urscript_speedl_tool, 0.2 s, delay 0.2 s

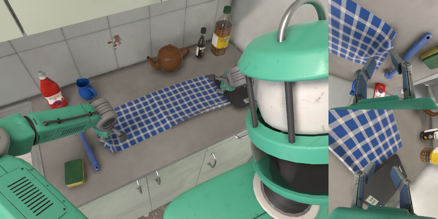R 262 786 737, -11 83 55, 33 -49 81, 37. L -226 789 475, -15 96 23, -34 17 -92, 36. Base. Camera 884, 0 80 60, 100 0 0

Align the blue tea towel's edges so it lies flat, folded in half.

speedl(in_tool([0.056, 0.039, 0.010, 0.19, -0.05, 0.65]), a=5) # right
rq_move(166) # right
speedl(in_tool([-0.037, -0.073, -0.013, -0.16, 0.08, -1.35]), a=5) # left
rq_move(176) # left
set_base([0.000, 0.000, 0.00])
